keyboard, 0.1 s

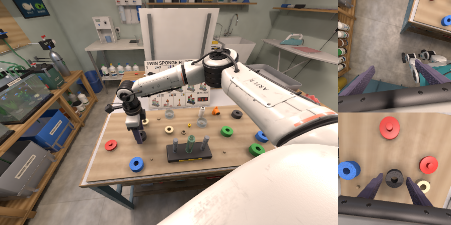R -145 485 340, 0 100 0, -10 0 100, 74. L -371 246 -102, 0 100 0, 88 0 48, 128. Base. Head -29 44. Camera 1375, 0 70 72, 100 0 0

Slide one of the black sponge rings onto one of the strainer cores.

R> f2 x40
